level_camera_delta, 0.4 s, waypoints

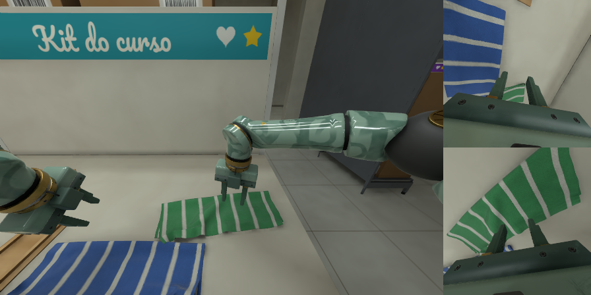R 36 340 342, -5 100 1, 97 6 -23, 45. L -317 290 251, 0 88 47, 0 -47 88, 40. Base. Head 0 26. Camera 1220, 0 44 90, 100 0 0

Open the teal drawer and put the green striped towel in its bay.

R460532513500461493500 L500500500 B500500500 E500501
